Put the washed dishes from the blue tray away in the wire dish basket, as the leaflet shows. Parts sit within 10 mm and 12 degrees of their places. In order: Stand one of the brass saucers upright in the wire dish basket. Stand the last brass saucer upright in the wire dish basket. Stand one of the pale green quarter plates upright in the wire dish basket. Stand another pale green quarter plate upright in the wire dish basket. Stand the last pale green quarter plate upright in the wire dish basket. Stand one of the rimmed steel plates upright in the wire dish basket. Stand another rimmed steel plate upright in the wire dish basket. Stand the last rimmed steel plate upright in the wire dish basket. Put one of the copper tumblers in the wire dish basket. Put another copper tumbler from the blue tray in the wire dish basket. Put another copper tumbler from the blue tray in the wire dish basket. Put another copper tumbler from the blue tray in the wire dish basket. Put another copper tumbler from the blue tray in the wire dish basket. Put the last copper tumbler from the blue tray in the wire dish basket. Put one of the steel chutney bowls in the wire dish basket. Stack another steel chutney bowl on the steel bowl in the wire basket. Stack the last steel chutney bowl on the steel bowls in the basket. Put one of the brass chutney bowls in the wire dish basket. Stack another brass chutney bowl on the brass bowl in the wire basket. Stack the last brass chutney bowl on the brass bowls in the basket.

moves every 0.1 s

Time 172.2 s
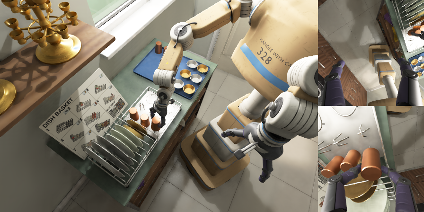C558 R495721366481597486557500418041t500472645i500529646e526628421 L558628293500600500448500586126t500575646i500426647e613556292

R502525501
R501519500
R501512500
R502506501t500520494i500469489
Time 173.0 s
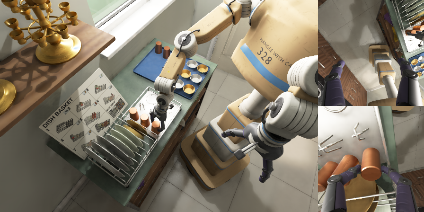C558 R495731366481597486557500418046t500469645i500531646e530633417 L558628293500600500448500586126t500575646i500426647e613556292

Rt500492500i500508500
hold
Ri500504500
hold
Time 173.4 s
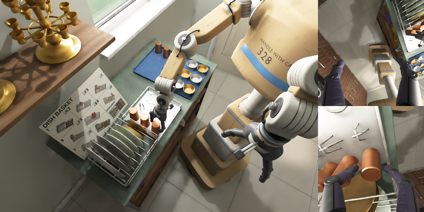C558 R495731366481597486557500418061t500461646i500538646e530634417 L558628293500600500448500586126t500575646i500426647e613556292

Rt500499501
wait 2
R502488501
R502477502e490486507
R504468508e485481516
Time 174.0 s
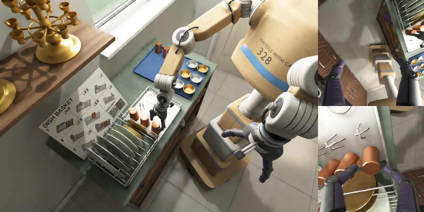C558 R495725366480597486557500418061t500461646i500538646e528631420 L558628292500600500448500586126t500575646i500426647e613556292

R506464517500501500500
R509469530500502500500
R512480542500503499500
R513489549500503499500
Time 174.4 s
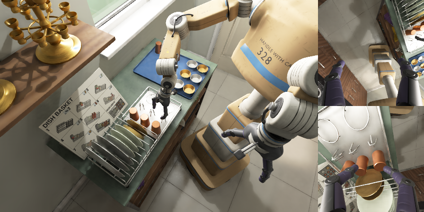C558 R499714380479597486554500416061t500461646i500538646e521625437 L558628293500600500448500586126t500575646i500426647e613556292

R514497551501503499500
R514500551501503499500
R514501551500504499500
R514501550500504500500
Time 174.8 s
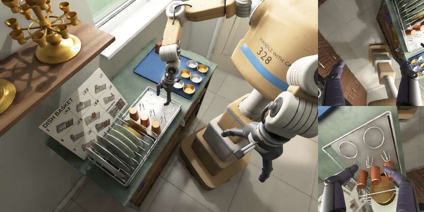C558 R504714403479597488549500413061t500461646i500538646e522624458 L558628293500600500448500586126t500575646i500426647e613556292

R515500551500503500500
R515500550500503499500e513490543
R514500550500503499500e516489541
R514500549500503500500e519488540
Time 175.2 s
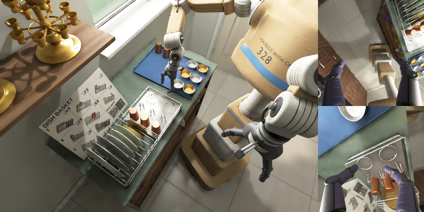C558 R510715425478597488545499411061t500461646i500538646e528620478 L558628293500600500448500586126t500575646i500426647e613556292

R514500549500503500500
R514500550500503500500
R514500549500503500500
R514500550500504500500
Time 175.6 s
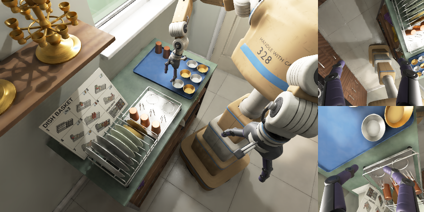C558 R515716446478597490541500409061t500461646i500538646e539614495 L558628293500600500448500586126t500575646i500426647e613556292

R514499550500504500500
R514499551500503500500
R513500549500503500500
R514500551500503500500t500499500
